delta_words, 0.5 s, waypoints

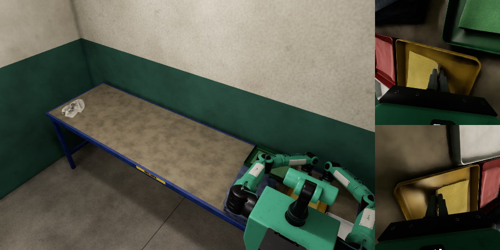R 866 1427 1029, -26 89 -37, -50 -45 -74, 6. L 755 1427 1105, -26 89 -37, 51 46 73, 5. Base. Camera 1470, 0 63 78, 100 0 0

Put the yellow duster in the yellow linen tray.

R right 8 down 17 away 14 tipnear 1 open 2 L right 9 down 17 away 13 tipnear 1 close 5 B500500500
